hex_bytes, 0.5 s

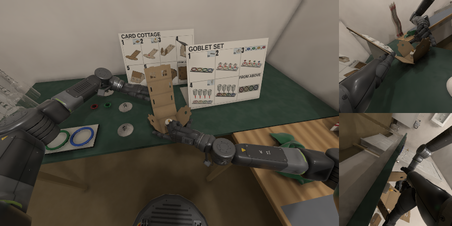R 17 432 303, -27 21 94, -96 -5 -26, 96, tips 13 -31 114, 27 141 99, 6 43 75, -10 40 66, -22 39 60. L -136 444 430, 38 91 -15, -92 38 -6, 29, tips 56 -104 74, 27 -143 97, 4 -153 102, -18 -144 98, -40 -121 88. Base. Head 3 40. Camera 473, -1 77 64, 100 1 0

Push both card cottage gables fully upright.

7FD80680081E7FD807018800800800800800800800800800800800800800800800800800800800800800B2F800800800800800800800800800800800800800800800800800800800800
